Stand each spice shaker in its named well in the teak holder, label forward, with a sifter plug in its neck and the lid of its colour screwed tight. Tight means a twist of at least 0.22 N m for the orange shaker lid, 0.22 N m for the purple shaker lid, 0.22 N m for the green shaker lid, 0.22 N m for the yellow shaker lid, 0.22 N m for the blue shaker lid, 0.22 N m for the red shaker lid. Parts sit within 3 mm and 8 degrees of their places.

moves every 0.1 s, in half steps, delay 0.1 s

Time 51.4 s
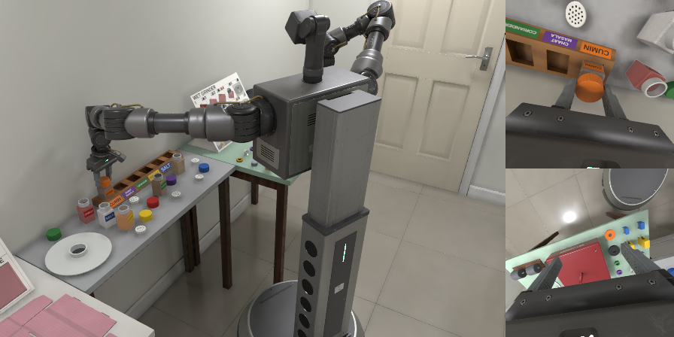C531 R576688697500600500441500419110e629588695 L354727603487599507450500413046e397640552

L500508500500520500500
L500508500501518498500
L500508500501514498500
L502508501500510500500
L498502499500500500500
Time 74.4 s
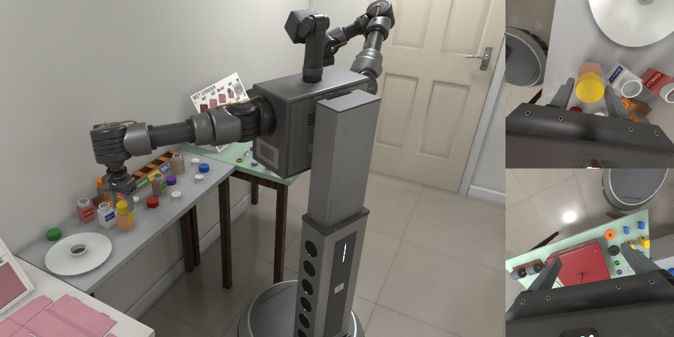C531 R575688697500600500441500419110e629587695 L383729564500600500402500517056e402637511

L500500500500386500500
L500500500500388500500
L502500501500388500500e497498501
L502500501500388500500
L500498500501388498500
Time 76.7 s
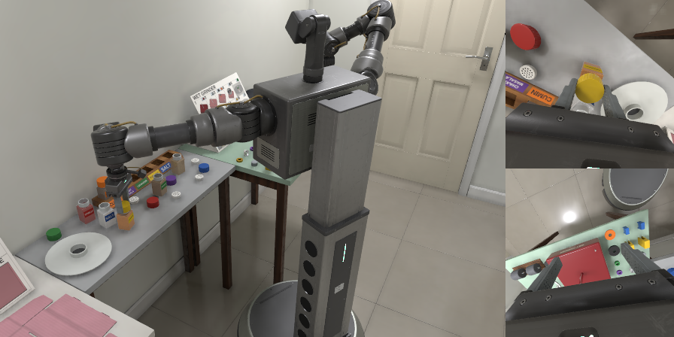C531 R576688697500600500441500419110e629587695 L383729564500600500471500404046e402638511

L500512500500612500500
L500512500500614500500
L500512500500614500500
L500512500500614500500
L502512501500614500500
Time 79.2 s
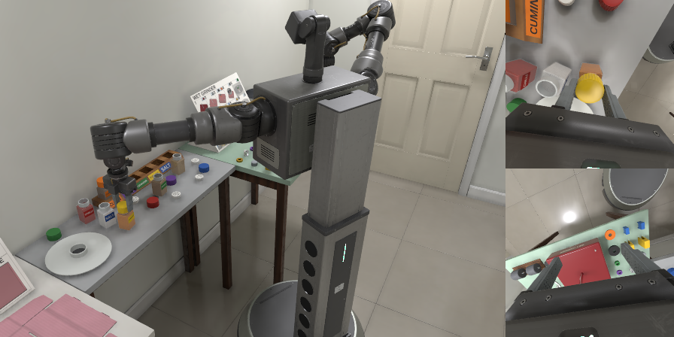C531 R576688697500600500441500419110e629588695 L384730564500600500580501441046e402634512

L498508495498576499500
L498506495498544499500
L500504496
L499502497
hold
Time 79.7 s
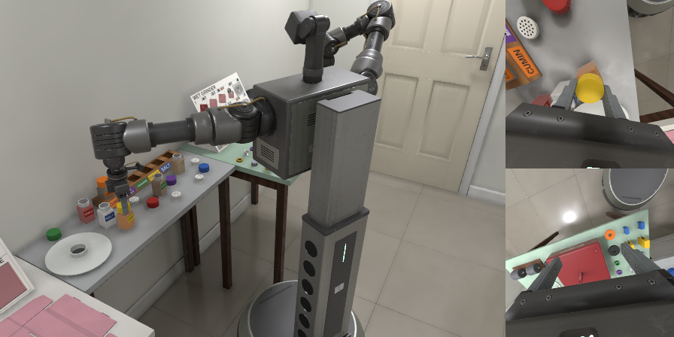C531 R575688697500600500441500419110e629588695 L384730564500600500547500412046e402635512

hold
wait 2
L501498498
L501496498500496500500
L500496500500470500500
L500496500500440500500
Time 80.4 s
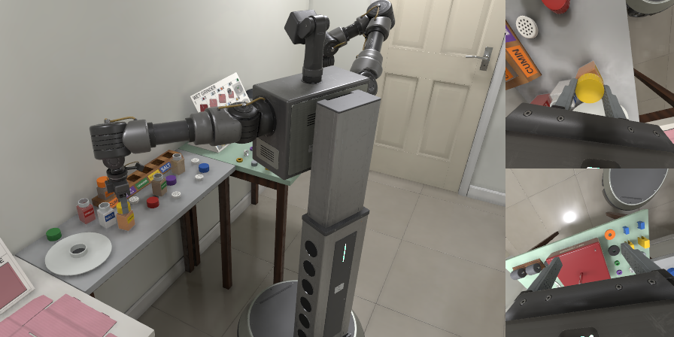C531 R575688697500600500441500419110e629588695 L384730564500600500550500413046e402635512

L502498501500412500500
L502500501500394500500
L503500499500386500500e501498498
L500498500500384500500
L500500500500384500500
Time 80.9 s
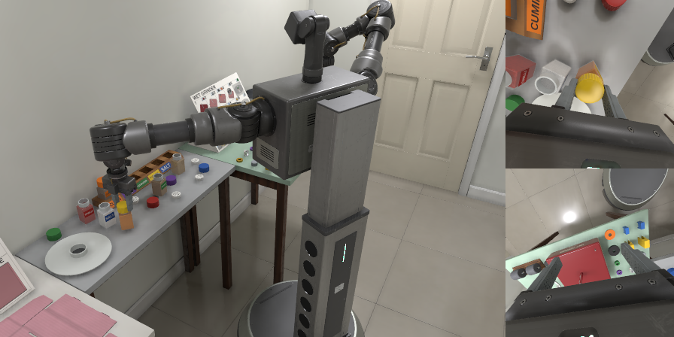C531 R575688697500600500441500419110e629587696 L384729564500600500598500482046e402635512

L502500501500384500500
L502498501500384500500
L502498501500382500500
Re501500498 L500500500500384500500e499498502
L499500502500384500500
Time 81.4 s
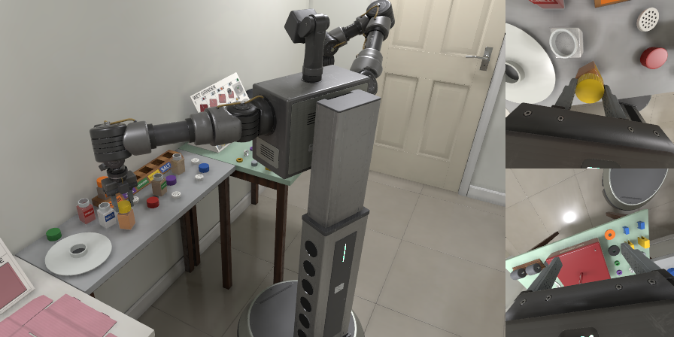C531 R575688697500600500441500419110e629587695 L384729564500600500564500576046e402636511

L499498502500384500500
L502500501498384499500
L500500500498386499500
L499500502500386500500
L499500502500398500500e498496499
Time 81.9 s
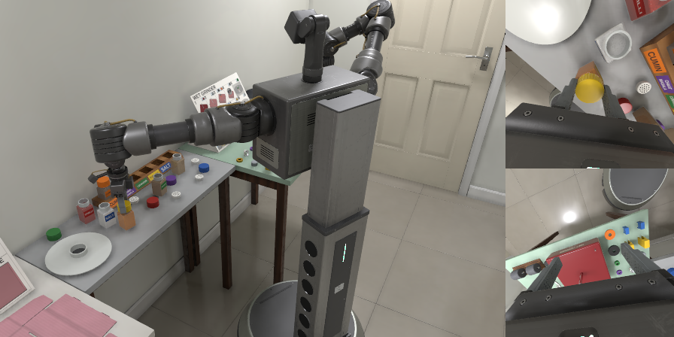C531 R575688697500600500441500419110e629587695 L384729564500600500467500594046e402637512

L500502500500420500500
L500502500500454500500
L501502498500482500514
L500502500500496500510
hold
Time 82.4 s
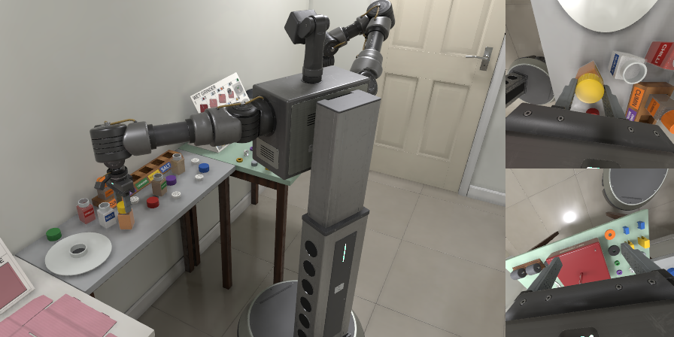C531 R575688697500600500441500419110e629587695 L384730564500600500426500568046e402636512

hold
L500500500500500500500
L501498498501492498500
L501498498503480497500
L501498498508460497500
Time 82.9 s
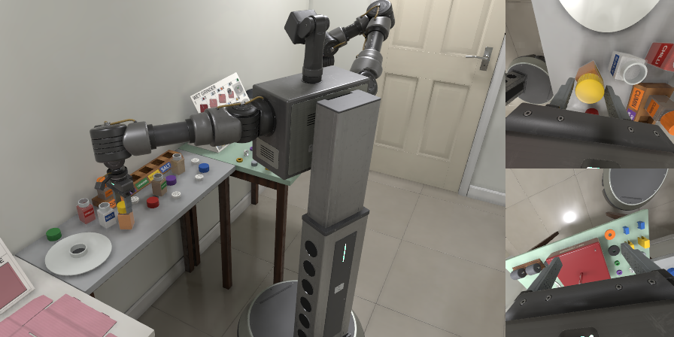C531 R575688697500600500441500419110e629587695 L384730564501600501424500565056e402637511

L500498500510440495500
L500498500513432494500
L500498500515434495500
L500500500511450498500
L500500500507466498500
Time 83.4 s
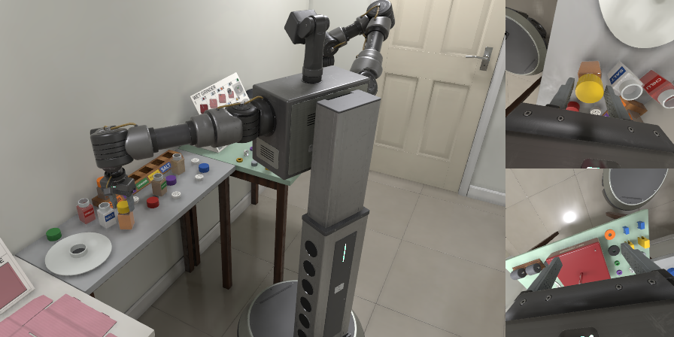C531 R575688697500600500441500419110e629587695 L384730564502599512402500518056e405638504

hold
hold
L500500500500500500500
hold
hold
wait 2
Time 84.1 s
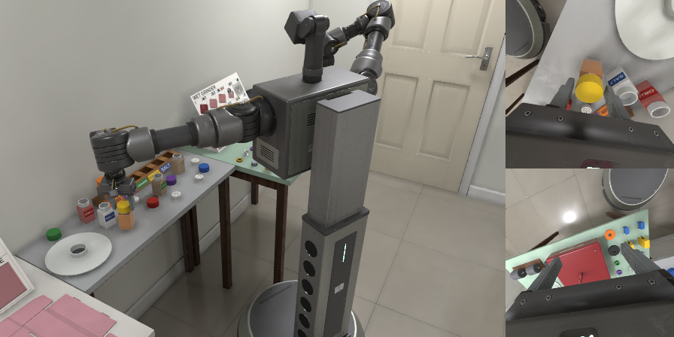C531 R575688697500600500441500419110e629587695 L384730564501599514400500507056e406638503

L500500500500500500477
hold
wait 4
L500502500
L500508500
L500510500500514500500
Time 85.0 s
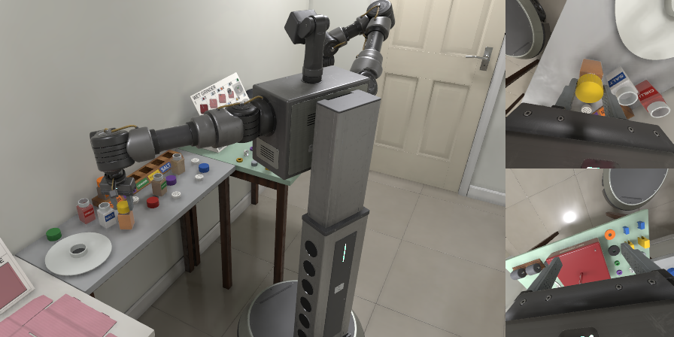C531 R575688697500600500441500419110e629587695 L384730564501599514400500507045e406638503

L500512500500538500500
L500512500500564500500
L500512500500586500500
L500512500500600500500e485496528
L500512500500604500500e485494535
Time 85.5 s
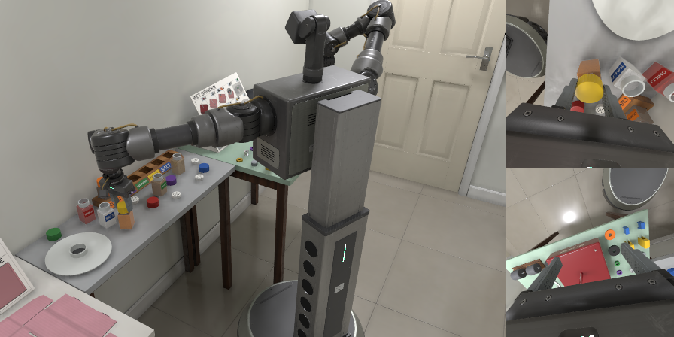C531 R576688697500600500441500419110e629587695 L384730564508599512416500554045e404637507

L500512500500606500500e486494537
L500512500500604500500
L500512500500596500500
L500512500500580500500
L500506504500556500500
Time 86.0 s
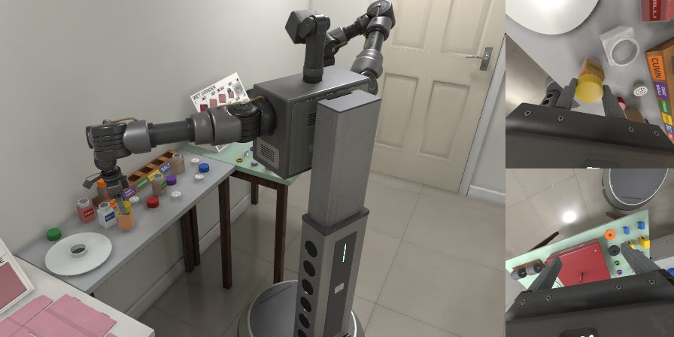C531 R576688697500600500441500419110e629587695 L384730564514599501489500599045e401636516

L501498513
L501488537500500500500
L500476566500480500500
L501468592500456500500
Re498500499 L502468608500430500500e486486565
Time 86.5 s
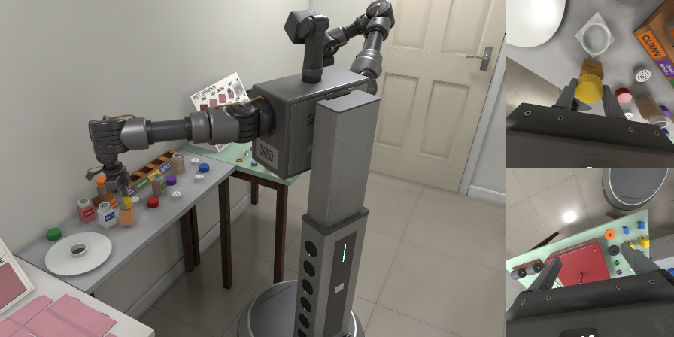C531 R575688696500600500441500419110e629587695 L384727574514599500496500600045e398635525

L500472611500410500500
L499476609502396501500
L498480602500390500500
L497480599500386500500
L497480597500386500500e496500562
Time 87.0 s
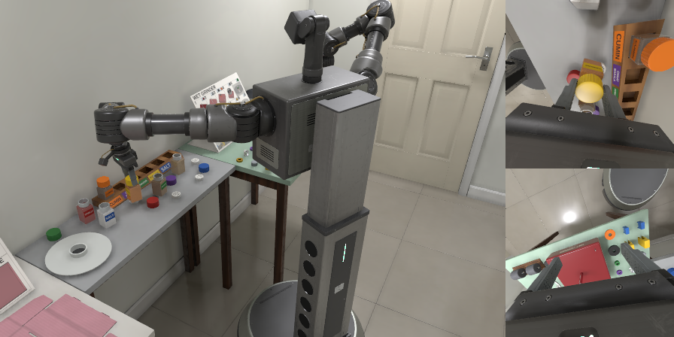C531 R575688697500600500441500419110e629587695 L384720602509599511421500561045e397635541

L499482594502388501500e501496565
L498482595502388501500e503496576
L497486597502386501500e508490591
L497490599500386500500e516482609
L499492604500390500500e527480621
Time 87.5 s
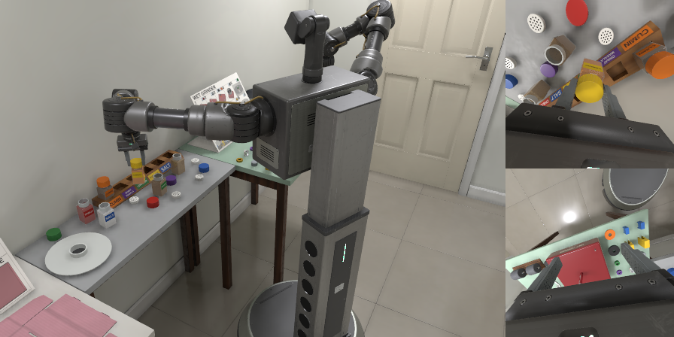C531 R575688697500600500441500419110e629587695 L383717627495599513406500465045e399632564

L499496604500402500500e540484631
L500498603500418500500
L498498583501442503500
L500504556501472503500
L500506528502490501500
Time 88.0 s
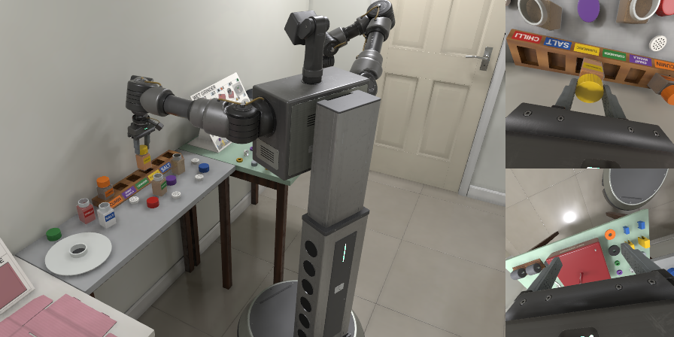C531 R575688697500600500441500419110e629587695 L383716651488599506452500412045e410632592

L500502511
hold
hold
hold
hold
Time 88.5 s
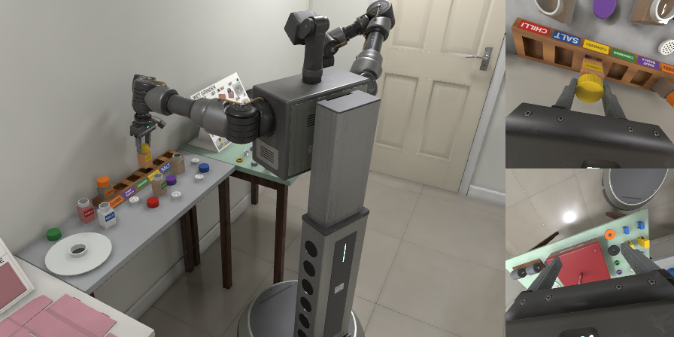C531 R575688697500600500441500419110e629588695 L383717654488599507454501411045e411633594

hold
hold
L499510497498502499500
L497522497
L498532499
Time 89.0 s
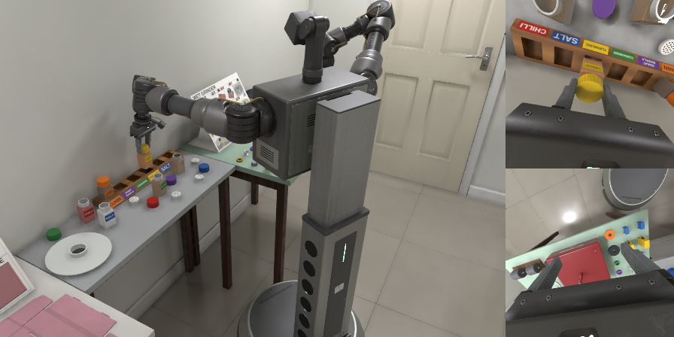C531 R575688697500600500441500419110e629588695 L383719654488599506453500412045e411634594

L498532499
L498532499
L501528498
L503524499500502500500
L500520500
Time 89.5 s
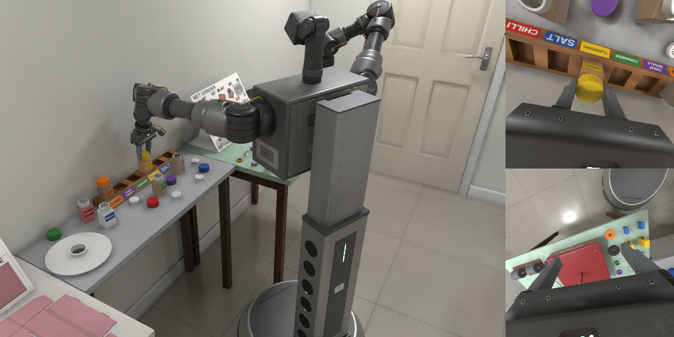C531 R575688697500600500441500419110e629588695 L383727653488599506453500412045e412639595

L499512502
L500508500
L500508500500500500500
hold
hold
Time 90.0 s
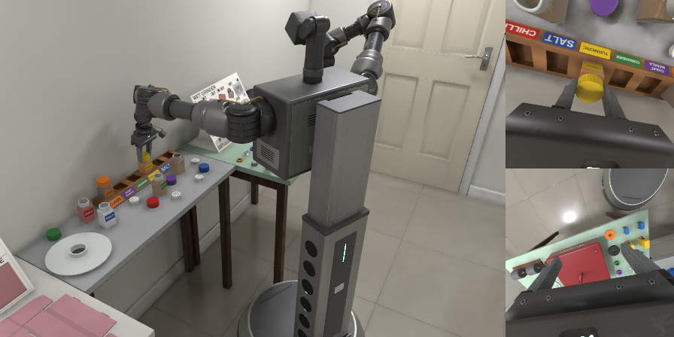C531 R575688697500600500441500419110e629588695 L383727654488599507452500412045e412640595

L500508500500504500500
L500508500500510500500
L498508499500514500500
L498508499500518500500
L498508499500520500500
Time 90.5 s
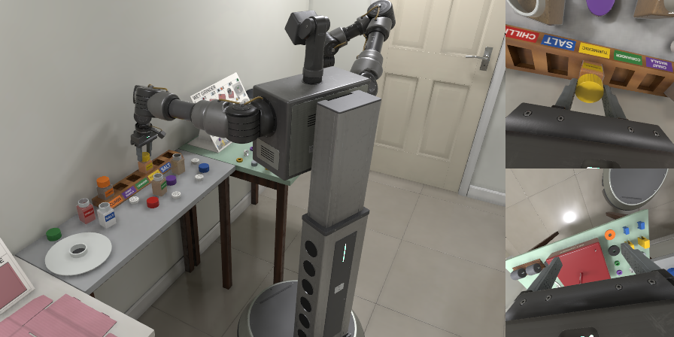C531 R576688697500600500441500419110e629588695 L383727654488599508445500416045e411640594

L500508500500520500500
L500508500500518500500
L500508500500516500500
L497502501500496500500
hold
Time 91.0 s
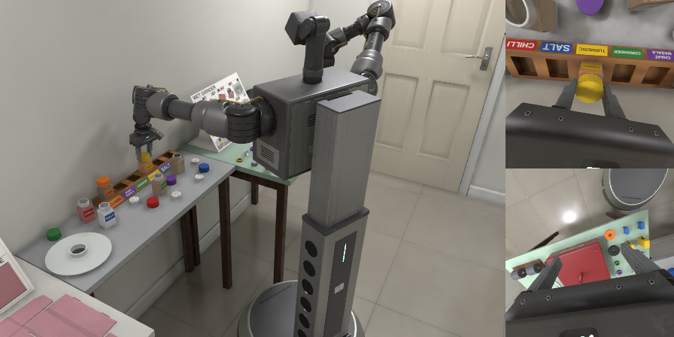C531 R575688697500600500441500419110e629588695 L383727654489599509438500421045e411639594

hold
hold
hold
L500502500500500500515
hold
hold
